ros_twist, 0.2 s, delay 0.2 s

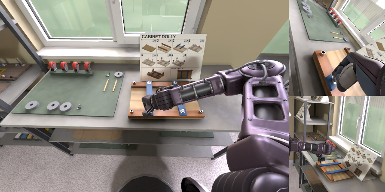R 444 -120 70, 0 1 -100, 97 25 0, 0, tips 18 37 68, 15 37 104, 5 37 62, -8 34 56, -19 33 50. Base. Head -15 49. Camera 126 -22 558, 63 -17 -75, -26 -97 0

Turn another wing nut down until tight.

twist: {linear: {x: 0.018, y: -0.057, z: 0.001}, angular: {x: 0.00, y: 0.00, z: 0.00}}
gripper: {position: 0.000}
thumb: {thumb_x: 0.000, thumb_y: 0.000, thumb_z: 0.000}
index: {index_x: 0.000, index_y: 0.000, index_z: 0.000}
middle: {middle_x: 0.000, middle_y: 0.000, middle_z: 0.000}
ring: {ring_x: 0.000, ring_y: 0.000, ring_z: 0.000}
little: {little_x: 0.000, little_y: 0.000, little_z: 0.000}
cmd_vel: {linear: {x: 0.000, y: 0.000}, angular: {z: 0.00}}
head: {pan: 0.00, tilt: 0.00}
